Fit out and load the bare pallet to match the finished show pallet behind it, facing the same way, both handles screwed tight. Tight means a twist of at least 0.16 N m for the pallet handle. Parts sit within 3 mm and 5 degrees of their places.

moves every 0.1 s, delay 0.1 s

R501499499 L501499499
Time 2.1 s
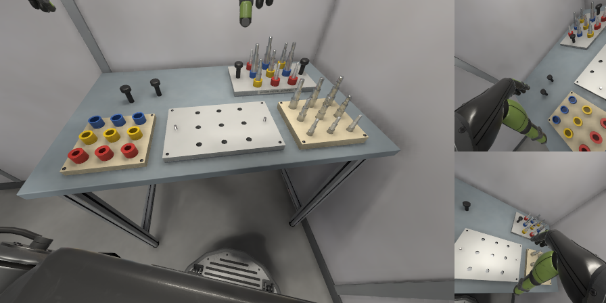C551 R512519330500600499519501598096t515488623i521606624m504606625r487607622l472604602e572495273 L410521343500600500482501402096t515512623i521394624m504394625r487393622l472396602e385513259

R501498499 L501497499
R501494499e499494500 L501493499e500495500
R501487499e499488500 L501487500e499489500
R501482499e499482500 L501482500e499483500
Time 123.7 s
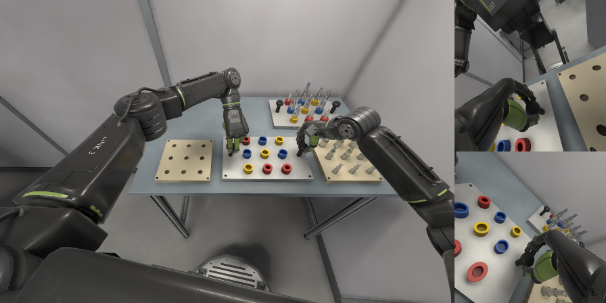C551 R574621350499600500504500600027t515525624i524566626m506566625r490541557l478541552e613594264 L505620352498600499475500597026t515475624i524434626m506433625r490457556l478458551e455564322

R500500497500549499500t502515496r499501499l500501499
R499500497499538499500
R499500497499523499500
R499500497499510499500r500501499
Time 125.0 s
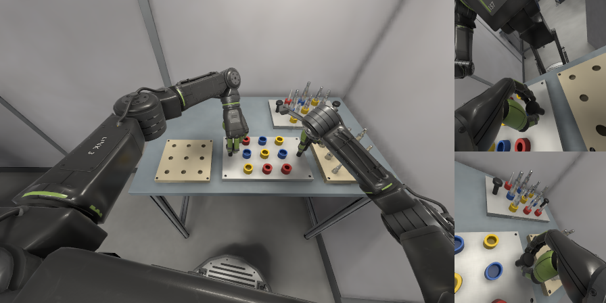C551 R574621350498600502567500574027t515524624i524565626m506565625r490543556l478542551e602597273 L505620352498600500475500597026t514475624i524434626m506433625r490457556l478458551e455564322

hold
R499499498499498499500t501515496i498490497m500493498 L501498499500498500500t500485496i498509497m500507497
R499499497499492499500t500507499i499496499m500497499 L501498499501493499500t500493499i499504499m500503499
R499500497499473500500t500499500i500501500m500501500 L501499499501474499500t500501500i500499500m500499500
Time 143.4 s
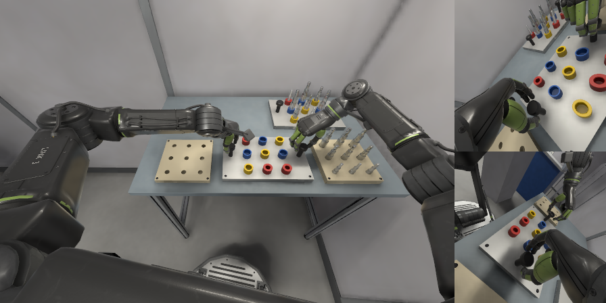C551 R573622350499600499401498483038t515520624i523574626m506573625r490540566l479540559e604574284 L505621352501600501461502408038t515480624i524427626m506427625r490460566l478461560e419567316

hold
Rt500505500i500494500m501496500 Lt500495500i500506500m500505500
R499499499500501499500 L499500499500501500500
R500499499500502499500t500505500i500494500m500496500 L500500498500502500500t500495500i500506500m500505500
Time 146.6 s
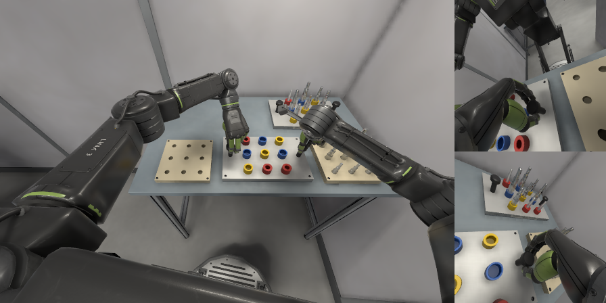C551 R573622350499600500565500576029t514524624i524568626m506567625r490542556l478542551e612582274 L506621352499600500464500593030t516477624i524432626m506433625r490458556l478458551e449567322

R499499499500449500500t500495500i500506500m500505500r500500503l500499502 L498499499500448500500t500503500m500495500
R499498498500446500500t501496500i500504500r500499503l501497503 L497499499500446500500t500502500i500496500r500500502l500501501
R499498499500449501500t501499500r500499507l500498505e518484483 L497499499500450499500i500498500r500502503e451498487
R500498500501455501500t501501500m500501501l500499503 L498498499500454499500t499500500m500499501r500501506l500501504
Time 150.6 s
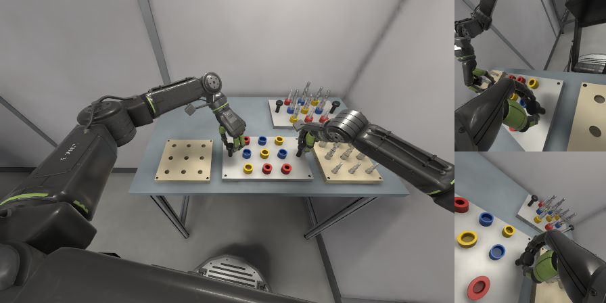C551 R573622350498600501533500594027t515526624i524568626m506566625r490542556l478542551e618579269 L505621352500600500438500579027t516475624i524433625m506434625r490458556l478459551e441568322

R499499499500546499500 L500499498500537501500
R499499499499529499500 L500499498500521501500
R499499499499511499500 L500499498501508501500
hold
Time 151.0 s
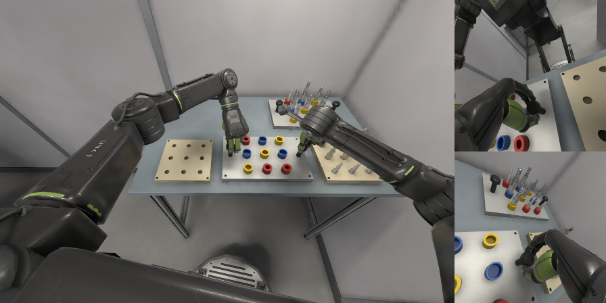C551 R573622349499600501570500571027t514525624i524568626m506566625r490543556l478542551e610582276 L506621352500600500469500595027t516475624i524433625m507434625r490458556l478459551e453567322

hold
R500499499499498500500t503513497i499492498m500494498 L500499499500498501500t499486497i499507498m500505498e503497500
R500499499499492500500t501505499i500497499m500498499 L500499499500493501500t500495499i500502499m500502499e496497500
R500499500500474500500t500499500i500501500m500501500e517492486 L499499499501474500500t500501500i500499500m500499500
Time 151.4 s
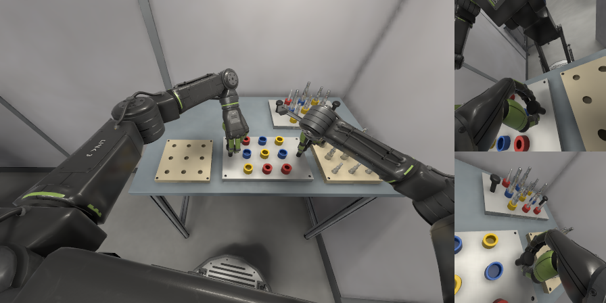C551 R574622349499600500566500575027t515525624i524568626m506566625r490543556l478542551e611581275 L506621352499600500465500594028t516476624i524433625m507433625r490458556l478459551e452566322

R499499500500456500500t499497500i500503500m500504500 L499499499501455500500t500503500i500497500m500497500
R499499499500448500500t499496500i500506500m500506500 L498499499500447500500t500504500i499496500m500495500
R499499499500447500500 L498499499500447500500e447503489
R500499499500451501500t500498500m500504500r500499501l500499501e515485485 L498499499500451500500t501502500i500498500m500498500
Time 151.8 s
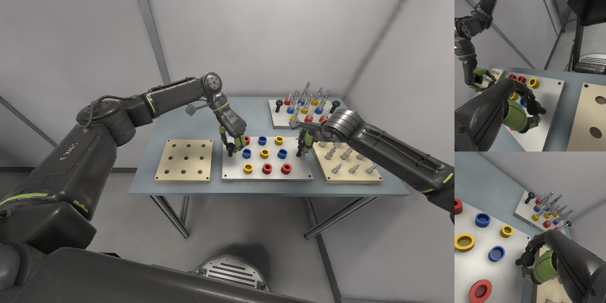C551 R573622350500600499501501600037t515521624i524573626m506571625r490543556l478542551e621577265 L506621352499600500412499548035t515479624i524429625m507429625r490458556l478459551e429568319

R501499500500456501500r500497503 L498499499500456499500t501500500i500498500m500498500r500500503l500500503e463491489
R501498500501459501500r500498506l501498505 L499500499500459499500t500499500r500501503l500501503
R500498500501462501500l501499504 L499499499500461500500t499500500r500502507l501502506e481482494
R499499500500465501500i500499500l501498504 L499499498500464500500r500500504l500501504
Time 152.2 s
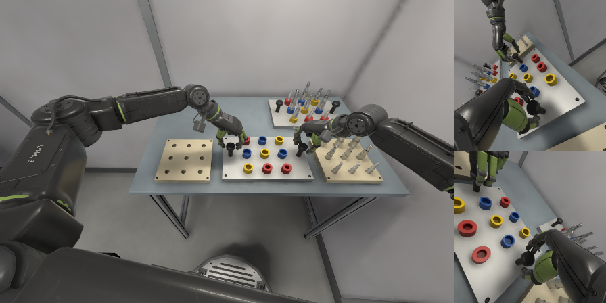C551 R573622350499600499443500582039t515520624i524574625m506573625r490540561l479540555e623573264 L505621353499600500401499487037t516479624i524427625m507427625r490459560l478460554e416562316

R499499500500465500500r500500502l500500504 L499499498501466499500r500501503l500500503e490490496
R499499499500464500500r500500502l500500504 L499500498500465499500r500500502l500500502e493507496
R499498499500464500500r500500502 L499499498500464499500r500500502e499524497
R499498499501462500500r500500502 L499498499500462500500r500500502e506530499
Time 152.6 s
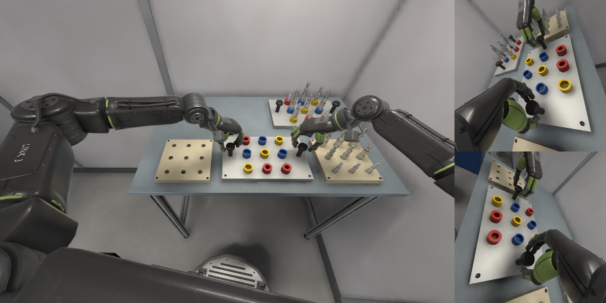C551 R573622350499600499409500542039t515520624i524573625m506573625r490540564l478539559e617574272 L505621352500600501421500439038t515480624i524427625m507427625r490459563l478460558e413564314

R499499499500456500500r500500502 L499499500500460500500r500500502l501500501
R499499499500454500500r500500502 L500498500501462500500
R498499499500469500500 L500498500501476500500
Ll500501501
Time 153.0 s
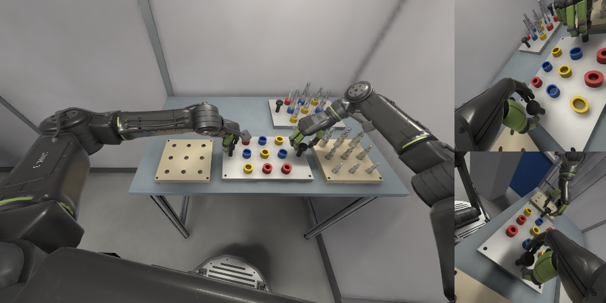C551 R573622350498600499401498485038t515520624i524573625m506573625r490540566l478539560e604573284 L505621352501600501459502409038t515480624i524427625m507427625r490459565l479460559e419571315

R500499497500498499500 Lr500501501
hold
hold
R500499500
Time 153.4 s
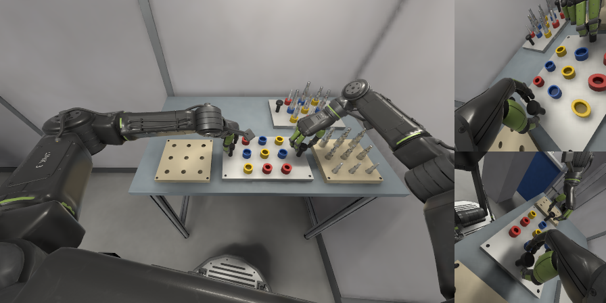C551 R573622350499600499401499483038t515520624i524573625m506573625r490540566l478539560e604573285 L505621352500600502460502408038t515480624i524427625m507427625r490460566l479461560e419571316

Rt500505500i500495500m500495500 L500500499t500496500i500505500m499504500
R500499499500502499500 L500500499500501500500
Ri500494500m500495500 L499500498500502500500t500496500i500505500m500504500
R500499498500502500500t500501500i500495500m500495500 L499499498500502500500t500501500i500505500m500504500
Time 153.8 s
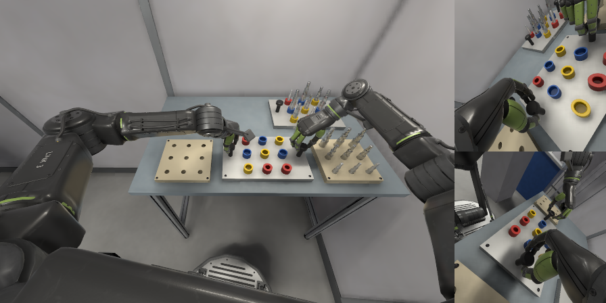C551 R573622350500600499401500485030t515524624i524569626m506569625r490540566l478539560e604573284 L505621352500600501459501409031t515477624i524431625m506431625r490460566l479461560e419571315

R499499499500504500500t501502500i499498500m500499500 L499499499500504500500i500501500m500504500
R500499499500506500500t501510498i499495499m500497499r500500498l501500498 L500499499500506500500t500498500i500502500m500501500
R500499498500516500500t502517496i499492498m500495498r500500497 L500499499500516500500t501489498i499505498m500503498r500499498l500499498
R500499499501532500500t502519495i499491497m500493497l501500497e526504475 L500500498500532501500t501483496i499508497m500506497r500500497l501500497e487487496
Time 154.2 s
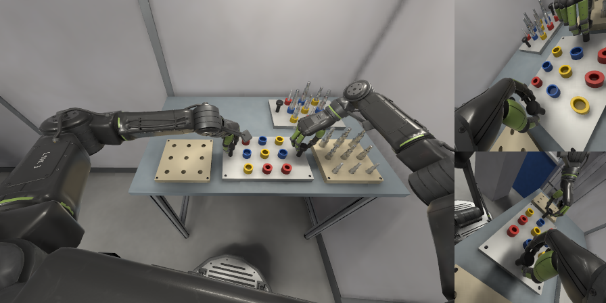C551 R573622350500600499400500498028t514525624i524568626m506567625r490540564l479539558e608574281 L505621352500600501447501415029t515476624i524432625m506432625r490460566l478461559e417570314

R500499499501542500500t503519495i498489497m500491497r500500497 L500499498500542501500t500488497i499506498m500505498r500500497l501499497e489472499
R500499498501541501500r500500497l501500497 L500499499499541500500t500488498i499506499r500500497l501499497e494470501
R500499499500537501500t503518495m500492497 L500498500499537499500t501487497i499508499m500507498r500500497
R500499499500535500500r500500497l500500498 L500498500500535499500t501484496i499509498r500500497l500500498
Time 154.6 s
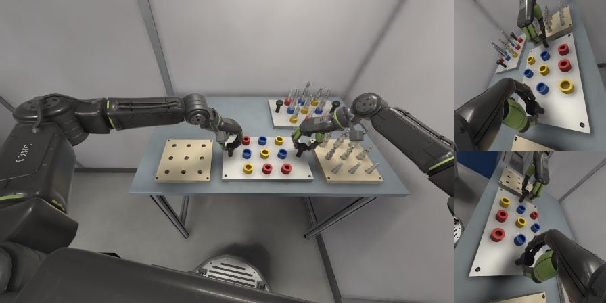C551 R573622350499600499416500554027t514526624i524568626m506566625r490540561l479539555e619574269 L505621352499600500409499459027t515475624i524433625m506433624r490460562l479460556e414561315

R500499499500536500500t503516496i499490498m500494498l500500498 L500499500500536499500r500500497l500500498e511505505
R500499499500538500500t503513497i499492498m500495499r500501497l500500498 L500499499500538499500t500482495i499510497m500509497l500500498
R500499498500539500500t503515496i499491497m500494498l500501498 L500498499501539500500r500499497l500499498
R500500498500540500500t503517496i498490497m500493498r500501498 L500498499500541500500
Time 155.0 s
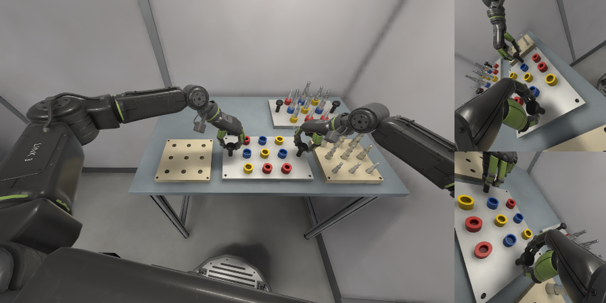C551 R573622350499600500457500590027t514526624i524568626m506567625r490540558l479540553e623572263 L505621352500600500401499513026t516475624i524433625m506433625r490460559l479460553e420564317

R500499499500542500500t504519495i498489497m500492497r500501498l500501499 L500499499500542500500e536505511
R499499499500546500500l500501499 L500499499500546500500m499508498r499499498l500499498
R499499499500551500500r499501499 L500499499500551500500
R499499499500552500500t503518495i498488497r499502499l500501499 L501499499500550500500
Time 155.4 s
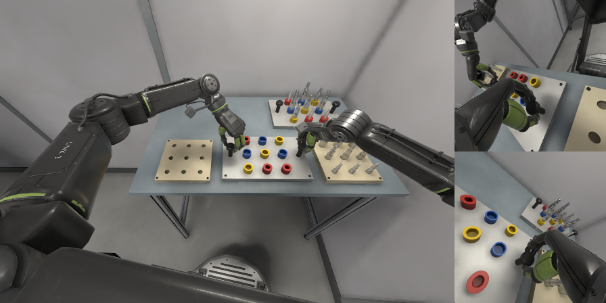C551 R573622350499600500523501597027t515526624i524568625m506567625r490541556l478541551e619575268 L505621352500600500431500573026t516475624i524433625m506434625r490458556l478458551e438567322

R499499499500551500500 L501498498500543501500m500508497r500498499
R499499499500538499500 L500498498501529501500
R500499499500518499500 L500498498501513501500
L500498498500504501500
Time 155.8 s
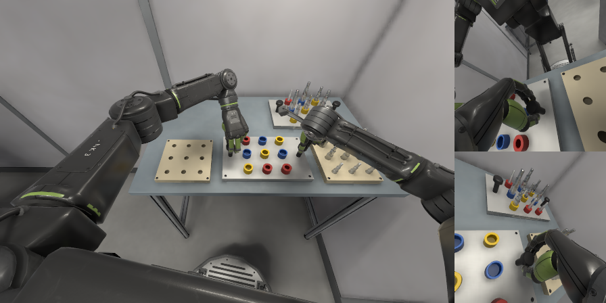C551 R573622349499600501569500572027t514525624i524567625m506566625r490543556l478542551e611579276 L506621352500600500468500595026t517475624i524433625m506434625r490457555l478458551e453566322

L500498499500501501500
Rt504516496i498491498m499494498
Rt504513497i499492498m499495498
Rt502507499i499496499m500498499 L500498499501499500500t499491498i499505499m500504499
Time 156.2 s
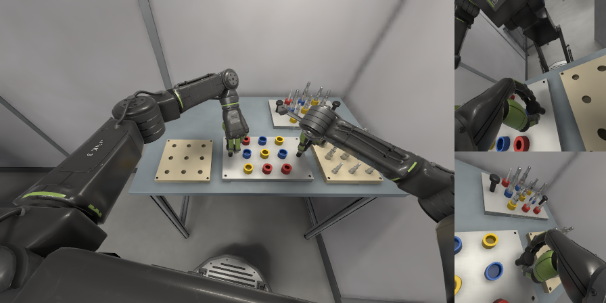C551 R573622349499600500570500572027t515525624i524568626m506566625r490543556l478542551e611579277 L506621352499600500469500595026t517475624i524433625m506434625r490457555l478458551e454566322

R500499500500498500500t499500500i500499500m501500500 L500498499501497500500t501500500i500500501m500501500e499497501
R500499500500484500500t499498500i500502500m501502500 L500499499500484500500t500502500i500498500m500498500e484498500
R500499500500463500500t499497500i500504500m500504500 L499499499500463501500t500504500i500496500m500496500
R499499499500449500500t500497500i500505500m500505500 L498499499500449500500i500496499m500495500
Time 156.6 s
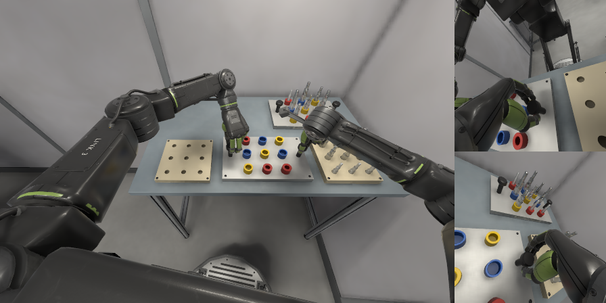C551 R573623350499600500548501588032t514522624i524569626m506568625r490543556l478542551e615578272 L506621352499600500445499583031t516478624i524431626m506432625r490457555l478458551e444566322

R499499498500445500500e524489473 L497499499500445500500e441501490
R498498499500447501500m500503500r500499502l500499501e518485481 L497499499500448499500t500501500i500498500m500497500r500501502l500501501
R499498500501453501500r500498504l500498504 L498499499500453499500t499500500r500502506l501502505
R500498500501458501500r500499503l501497504 L499500499500457500500t499500500i499499500r500502504l500502504e469486490
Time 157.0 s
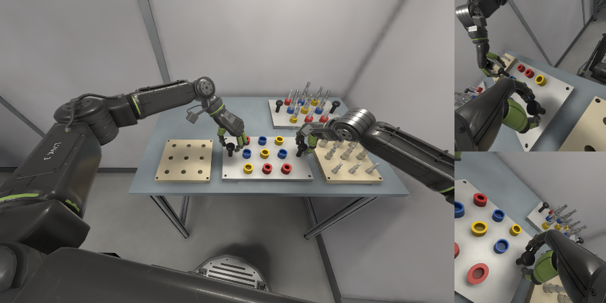C551 R573622350500600499474501597038t514520624i524573626m506573625r490542558l478541552e623572264 L506621352499600500402499522037t516480624i525427625m506427625r490458558l478459552e422565318

R500498500501462501500r500499506l501499505 L499499499501462500500r500503504l500500505
R500498500501466501500 L499499499501466499500t499500500r500502504l500501504e485479495
R499499499500468501500r500500504l501500503 L499500498500468499500l501501504
R499498499500468500500r500500502l500500502 L499499498500468500500
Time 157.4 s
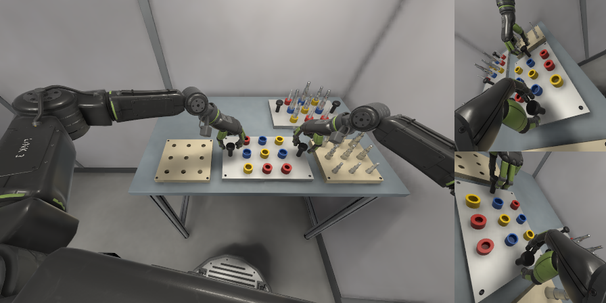C551 R573622350499600499429500571038t514520624i524573626m506573625r490541563l479539557e622572266 L505621352500600501405500469038t515480624i524427625m506427625r490461563l478461558e415555315

R498498500501467500500r500500502l500500502e485501519 L499498498500467500500r500500502e497505498
R499499500500466500500 L499499498500467499500l500500501
R499499500500465500500r500500502 L499499500500465499500r500499501e502532499
R499499499500458500500 L500498500501463500500r500499501
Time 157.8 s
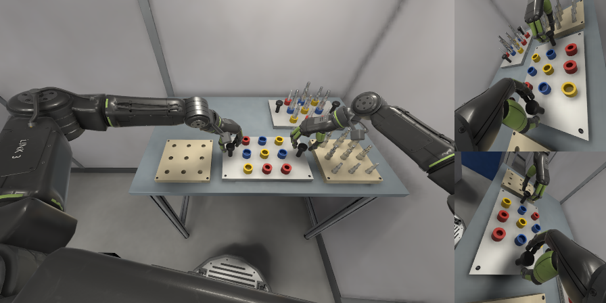C551 R573623350499600499404499527038t514520624i524573626m506573625r490541565l478539559e614574275 L505621352500600501431501428038t515480624i524427625m506427625r490461565l478461560e415562315

R499498498500454499500 L499499500501463500500
R498498498500469500500 L500498500501476500500
L499499499500491500500
hold
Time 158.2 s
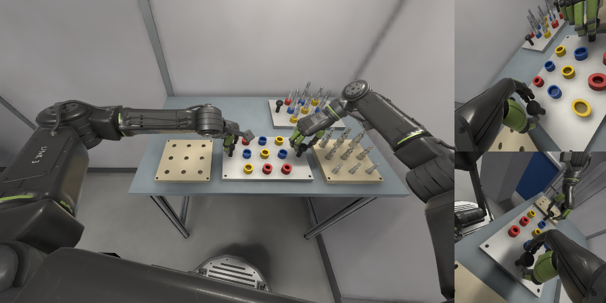C551 R573623350498600499401498483038t514520624i524573626m506573625r490541566l478539559e604572284 L505621352501600502461502408038t515480624i524427625m506427625r490460566l478461560e419566316

L500499498
hold
hold
Rt501506500i500493500m500496501 L499499499500501500500t500495500i500504500m500505500
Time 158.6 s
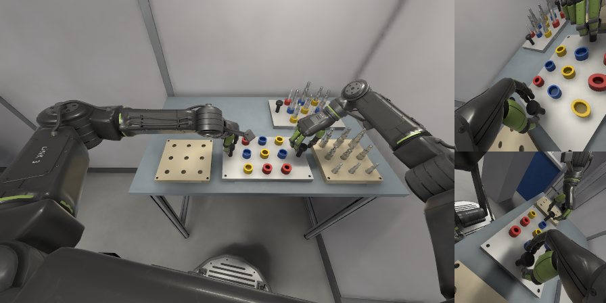C551 R573623350499600499401499484038t514520624i524573626m506573625r490541566l478539559e604572285 L505621352500600502460501408037t515480624i524427625m506427625r490460566l478461560e419566316

R500499499501502499500 L499499499500502500500
R500499499501503499500i500493499m500495500 L500499499500503500500i500504500m500505500
R500499498500503500500t500499500i500498500m500494500 L500499499500503500500t500501500i500504500m500505500
R500499499500504500500t501507499i499494499m500497499r500500499 L500499499500504500500i500504500m500501500
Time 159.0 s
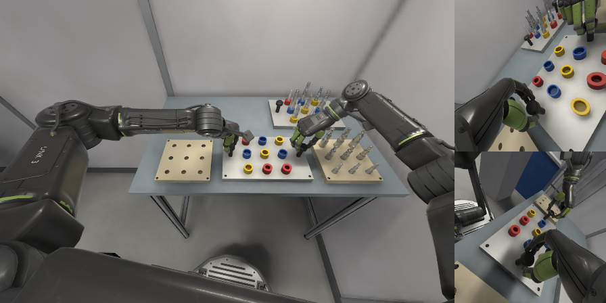C551 R573622350500600499401499487030t515523625i524568626m506568626r490541566l478539559e605573284 L505621352500600501457501410030t515477624i524431625m506432626r490460566l478461560e419566316

R500499499500508500500t502515497i498491498m500495498r500500497l501500498 L500499499500508500500i500502500
R500499499500521500500e517502485 L500500499500521500500t500492499m500503499l501500499
R500499499500534500500t502515497i499490498m500494498r500500497l501501497 L499500498500534500500t501485497i499505499m500507498r500500497l501500497e487490495
R500499498500539500500t502515496i499489497r500500497 L499499498500539500500t501484496i499506498m500507497
